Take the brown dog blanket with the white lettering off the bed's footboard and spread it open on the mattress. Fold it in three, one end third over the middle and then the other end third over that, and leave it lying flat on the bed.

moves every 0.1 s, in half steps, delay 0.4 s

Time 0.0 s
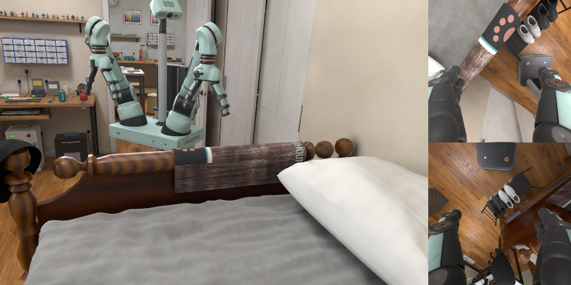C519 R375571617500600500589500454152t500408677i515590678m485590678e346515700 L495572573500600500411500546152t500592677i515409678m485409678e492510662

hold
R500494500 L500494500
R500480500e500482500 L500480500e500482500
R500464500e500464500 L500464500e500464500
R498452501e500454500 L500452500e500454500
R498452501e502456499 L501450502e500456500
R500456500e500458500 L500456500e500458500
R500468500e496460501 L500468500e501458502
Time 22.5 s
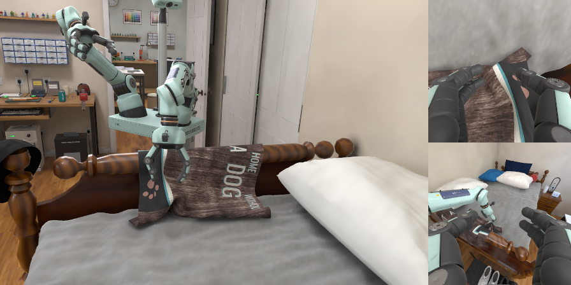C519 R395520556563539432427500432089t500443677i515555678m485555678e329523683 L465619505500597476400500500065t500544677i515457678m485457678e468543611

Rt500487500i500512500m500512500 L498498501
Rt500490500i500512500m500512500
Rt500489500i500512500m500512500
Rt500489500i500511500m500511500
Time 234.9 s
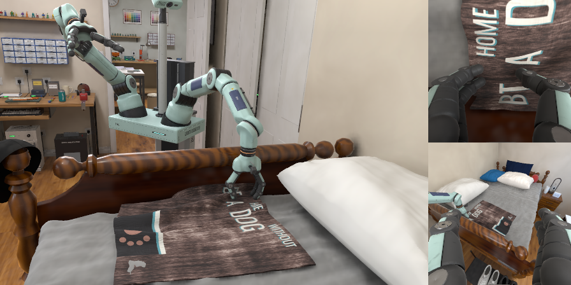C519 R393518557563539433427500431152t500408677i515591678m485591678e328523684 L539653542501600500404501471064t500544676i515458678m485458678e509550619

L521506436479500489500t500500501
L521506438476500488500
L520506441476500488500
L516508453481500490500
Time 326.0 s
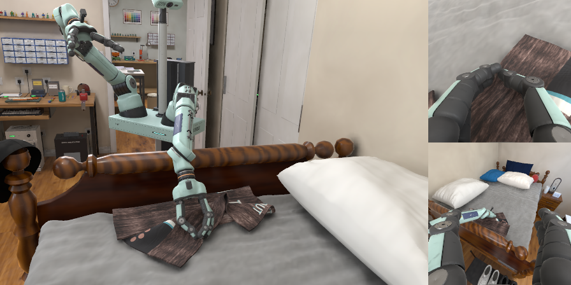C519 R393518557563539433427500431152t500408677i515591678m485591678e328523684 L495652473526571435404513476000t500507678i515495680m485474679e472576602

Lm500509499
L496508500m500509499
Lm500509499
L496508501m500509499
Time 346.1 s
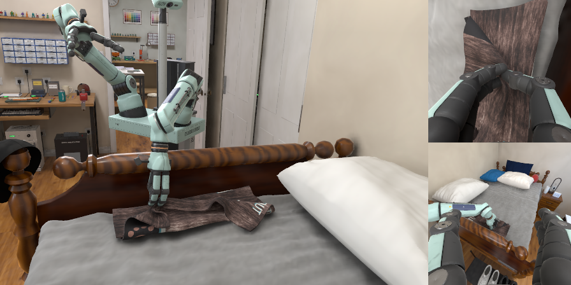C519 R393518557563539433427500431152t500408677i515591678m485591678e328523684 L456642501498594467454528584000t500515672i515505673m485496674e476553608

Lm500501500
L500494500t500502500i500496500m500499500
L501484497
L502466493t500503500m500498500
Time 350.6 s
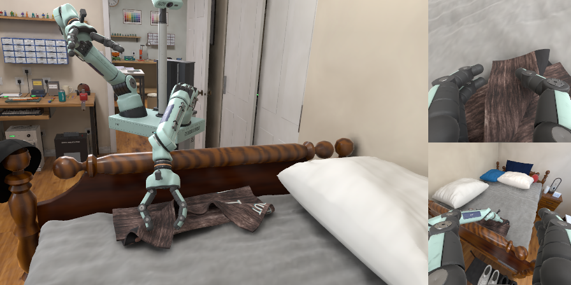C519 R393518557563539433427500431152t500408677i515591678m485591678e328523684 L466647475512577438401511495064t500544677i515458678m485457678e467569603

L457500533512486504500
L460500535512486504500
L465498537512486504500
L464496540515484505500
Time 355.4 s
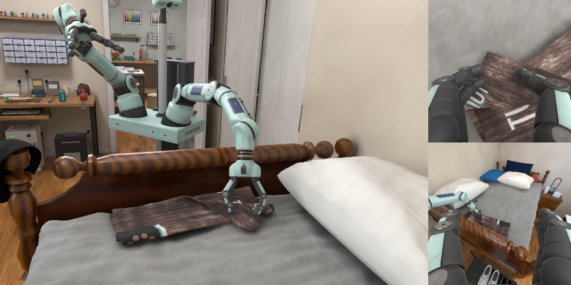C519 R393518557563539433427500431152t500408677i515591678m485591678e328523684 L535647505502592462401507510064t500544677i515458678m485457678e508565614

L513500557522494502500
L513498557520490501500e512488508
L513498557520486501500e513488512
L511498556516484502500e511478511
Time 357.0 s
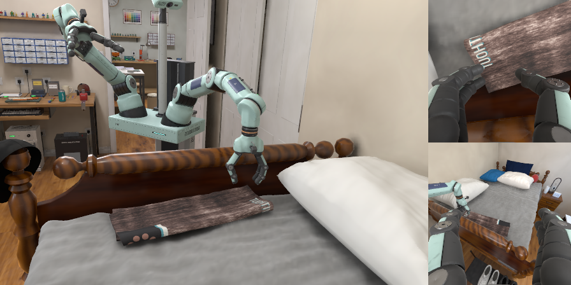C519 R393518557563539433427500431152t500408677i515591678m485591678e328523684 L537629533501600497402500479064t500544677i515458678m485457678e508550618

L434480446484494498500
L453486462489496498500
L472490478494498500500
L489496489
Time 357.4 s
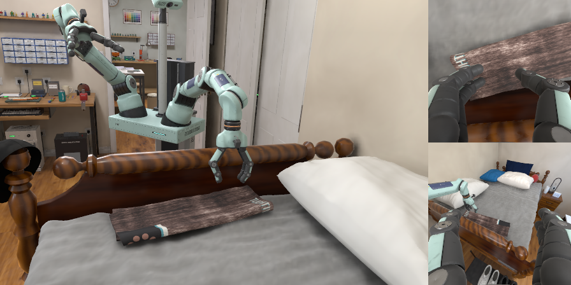C519 R393518557563539433427500431152t500408677i515591678m485591678e328523684 L520623518503599487404499474064t500544677i515458678m485457678e498549615

hold
hold
hold
L507504506
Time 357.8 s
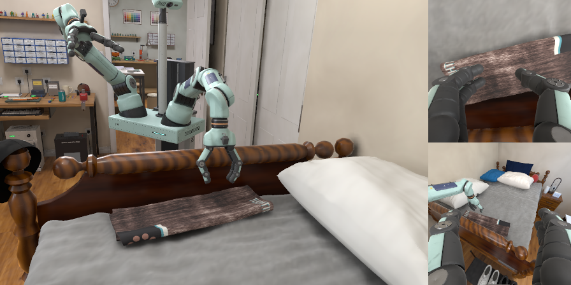C519 R393518557563539433427500431152t500408677i515591678m485591678e328523684 L511620511504598480404498471064t500544677i515458678m485457678e492549612

L517508511502498499500
L534516517504496499500
L550524524504496500500
L563532531506496500500
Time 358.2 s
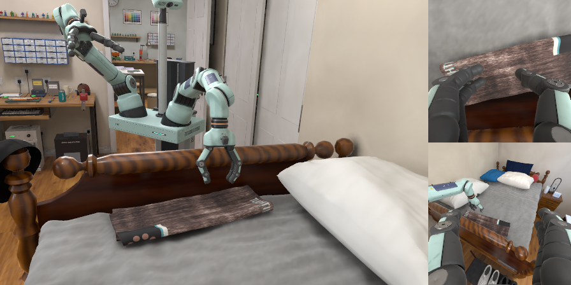C519 R393518557563539433427500431152t500408677i515591678m485591678e328523684 L511620511504598480404498471064t500544677i515458678m485457678e492550612

L572534537508494499500
L574538538508494499500
L574538536506494500500
L566534533506494500500
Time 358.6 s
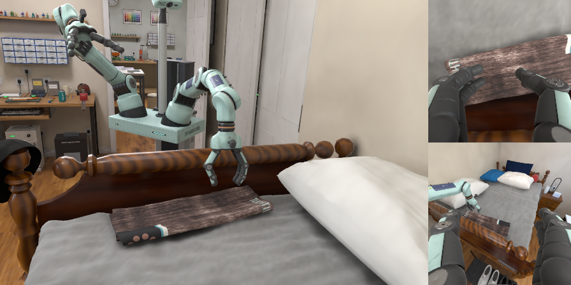C519 R393518556563539433427500431152t500408677i515591678m485591678e328523684 L519625515505598483405499469064t500544677i515458678m485457678e495549613

L556528528506496500500
L539520519504496500500
L524512512
L511504506502500499500
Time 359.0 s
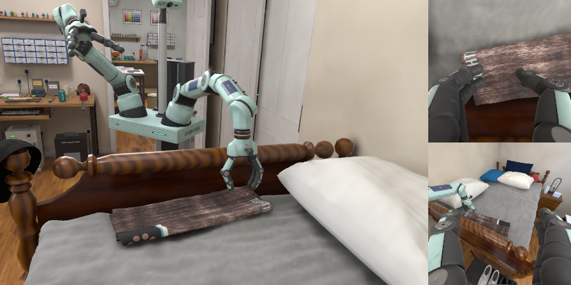C519 R393518556563539433427500431152t500408677i515591678m485591678e328523684 L535633523506599489406501465064t500544677i515458678m485457678e503553615

L501500504502500499500
hold
hold
L494508500500498500500
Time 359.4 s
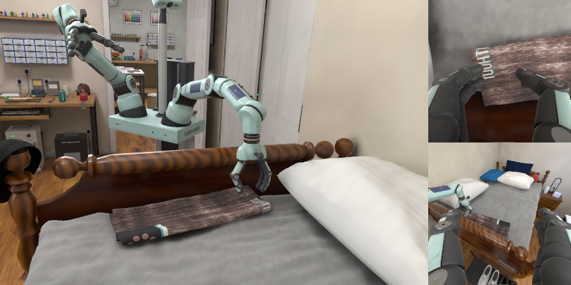C519 R394518556563539433427500431152t500408677i515591678m485591678e328523684 L542636527505599491407502463064t500544677i515458678m485457678e507557615

L488518502503496501500
L480534503503494503500e501512497
L475546503503494503500e500514496
L480546503503496503500e498518494
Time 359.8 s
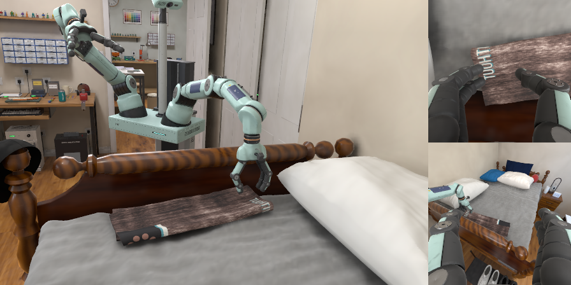C519 R393518557563539433427500431152t500408677i515591678m485591678e328523684 L542637527506600492407502463064t500544677i515458678m485457678e507557615

L487538501503498501500e498520494
L494536500503498501500
L498534501
L501528502
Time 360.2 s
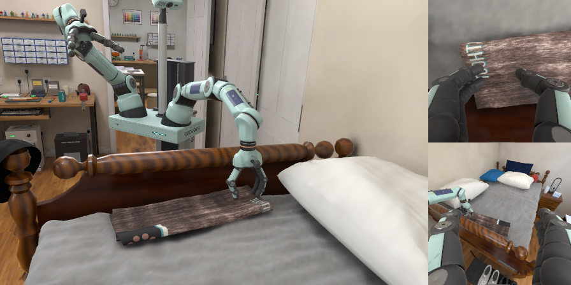C519 R394518557563539433427500431152t500408677i515591678m485591678e329523684 L538644528504600495409502459064t500544677i515458678m485457678e506559614

L502518499
L505514492497502499500
L511514483494504496500i500499500
L516514475489508494500m500499501
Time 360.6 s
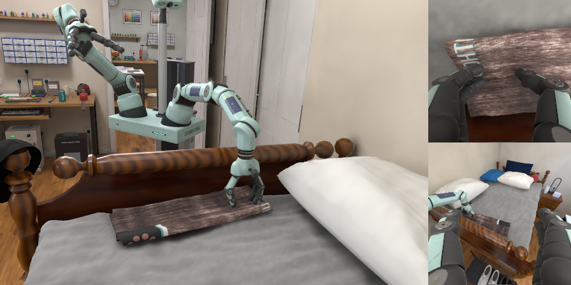C519 R393518556563539433427500431152t500408677i515591678m485591678e328523684 L537652528503600496409502458064t500544677i515458678m485457678e506564613

L520512469486510490500
L525512465486510490500t500501500
L524512463484510491500m500498501
L521512471486508492500i500499500
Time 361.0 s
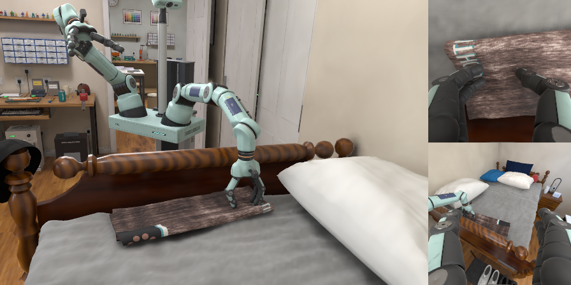C519 R393518557563539433427500431152t500408677i515591678m485591678e328522684 L538652526505600493409502460064t500544677i515458678m485458677e506566613

L516512479489506494500m500497501
L511502485t500499500
L507488491m500496501
L502462495m500496501
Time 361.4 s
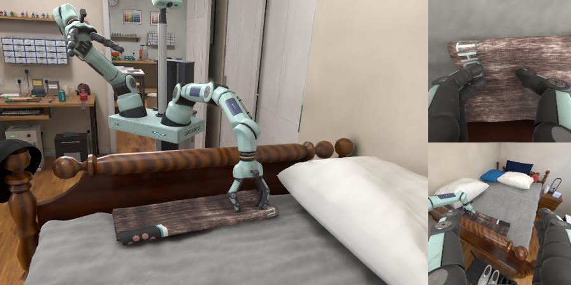C519 R393518557563539433427500431152t500408677i515591678m485591678e328523684 L542652519510598483406504466065t500545676i515457678m485459678e507565613

L495432498
L471414496501502502500m500500501
L448416492501502504500m500502500
L427426489502504506500
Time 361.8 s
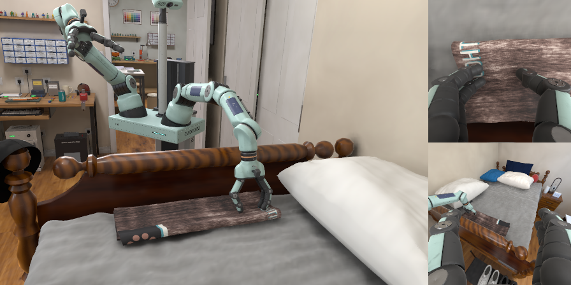C519 R394518556563539433427500431152t500408677i515591678m485591678e328523684 L543651517512597480406505467066t500545676i515457678m485457678e507564613

L419434490502504506500
L423442489500502506500m500501499
L434452491500502504500
L455466494501502504500
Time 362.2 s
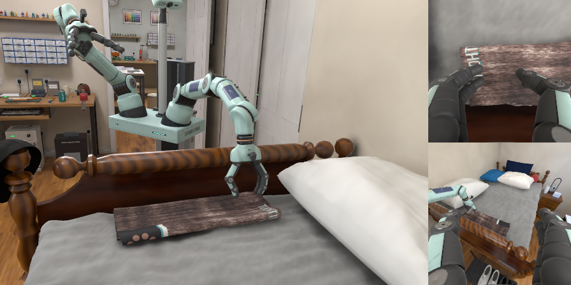C519 R393518557563539433427500431152t500408677i515591678m485591678e328522684 L536634516510597480405503468066t500545676i515457678m485456679e504556614

L471480496
hold
hold
L501500502
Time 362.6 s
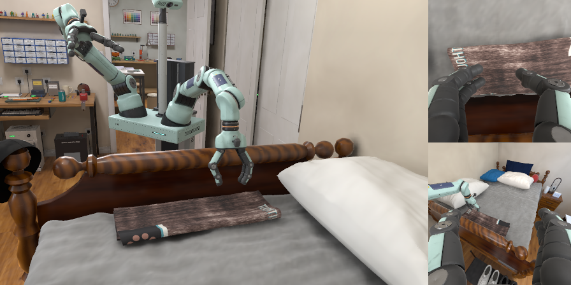C519 R393518557563539433427500431152t500408677i515591678m485591678e328523684 L521622514506598480404500470065t500545676i515457678m485457678e497548614

hold
L498498501t500502500i500498500m500498500
L499490503498500501500t500505500i500495500m500494500
L501478508496500500500t500509500i500491500m500491500
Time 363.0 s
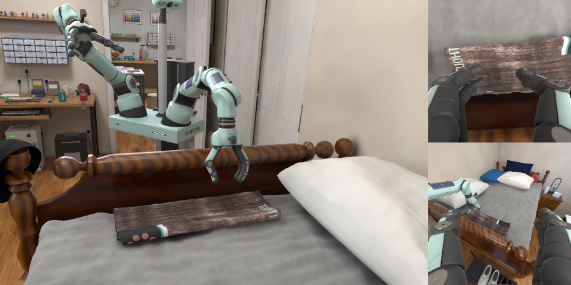C519 R393518557563539433427500431152t500408677i515591678m485591678e328523684 L518620513505598480404499471065t500545676i515457678m485457678e495548614

L504458516492500497500t500511500i500489500m500489500
L502438523492500497500t500511500i500488500m500488500e512430543
L500418528490500495500t500511500i500488500m500488500e512418555
L501408532487500494500t500511500i500488500m500488500
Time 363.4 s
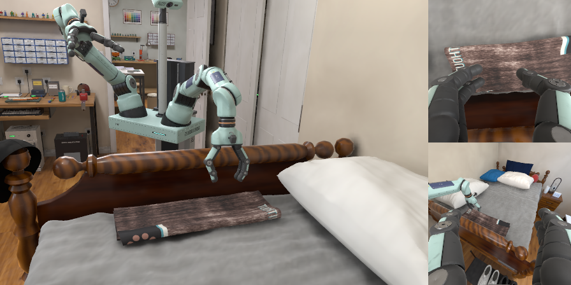C519 R393518556563539433427500431152t500408677i515591678m485591678e328523684 L518619514505598480404499471071t500548676i515454678m485454678e496547614

L502404538485500495500t500512500i500488500m500488500
L501406547485500495500t500512500i500489500m500488500
L498414556485500495500t500514500i500489500m500488500
L495422566487500494500t500511500i500489500m500488500
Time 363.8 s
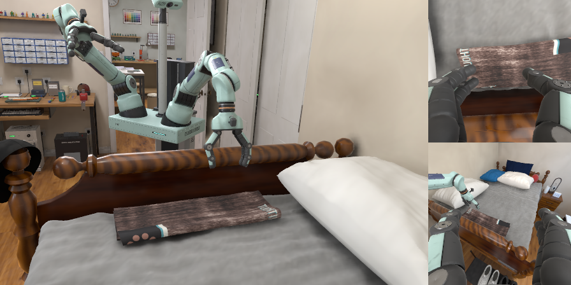C519 R393518556563539433427500431152t500408677i515591678m485591678e328523684 L519605518508596472404500471098t500561677i515440678m485441678e498532623

L493434578487500494500t500511500i500488500m500489500
L492444586487500494500t500508501i500488500m500489500
L491458593490500495500t500510500i500490500m500490500
L488466599492500497500t500505501i500493500m500493500
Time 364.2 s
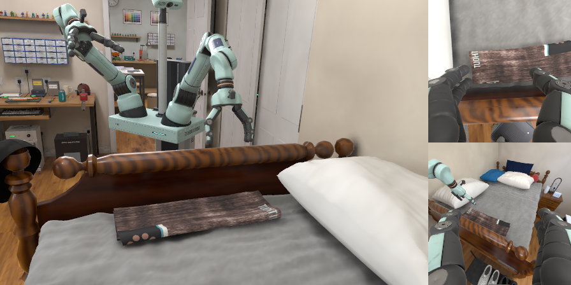C519 R393518557563539433427500431152t500408677i515591678m485591678e329523684 L519586529512591462404501471128t500576677i515426678m485426678e498513640

L487472599492500497500t500505499
L486474597492498497500m500499500
L488478586494498496500
L491482572494500496500
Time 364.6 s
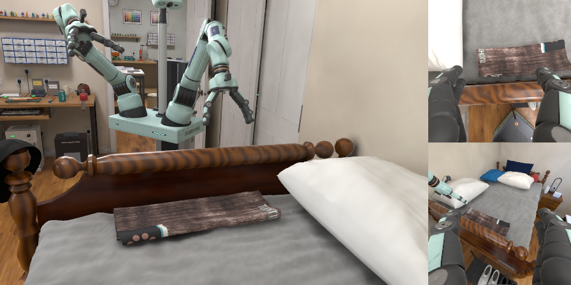C519 R393518557563539433427500431152t500408677i515591678m485591678e329523683 L517575547516587453404502471152t500588677i515412678m485412678e497497663

L493488550
L496492529
L498496511500500500500
hold
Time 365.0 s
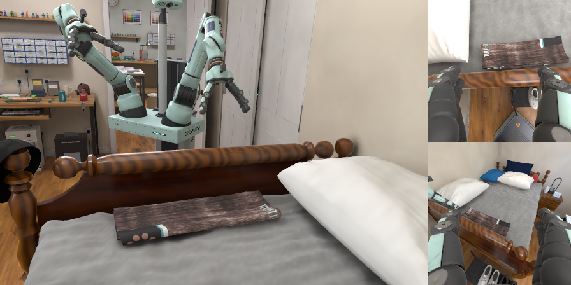C519 R393518557563539433427500431152t500408677i515591678m485591678e329523683 L514569566519583448405503470152t500591676i515409678m485410678e495490686

hold
hold
hold
hold
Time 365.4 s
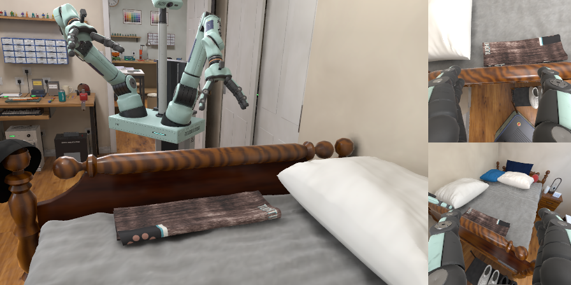C519 R393518557563539433427500431152t500408677i515591678m485591678e328523684 L513568572520582446405503470152t500592676i515409678m485410678e494488695

hold
L501500502
hold
hold
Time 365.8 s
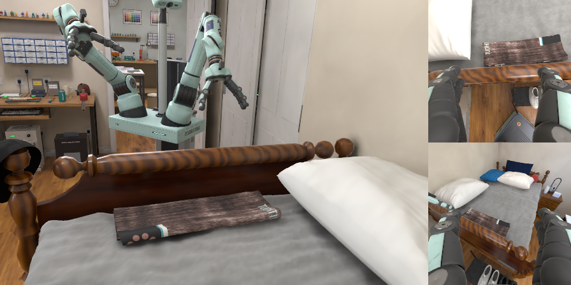C519 R393518557563539433427500431152t500408677i515591678m485591678e328523684 L513568572520582446405503470152t500592676i515409678m485410678e494488695

hold
hold
hold
hold
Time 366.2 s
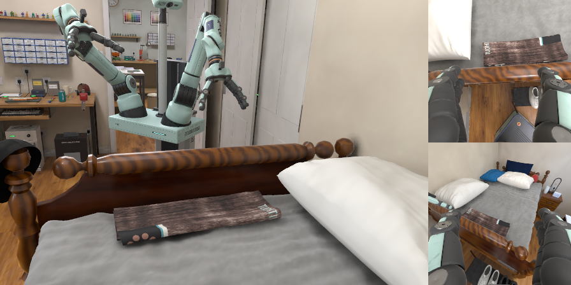C519 R393518557563539433427500431152t500408677i515591678m485591678e328523684 L513568572520582446405503470152t500592676i515409678m485410678e494488695

done
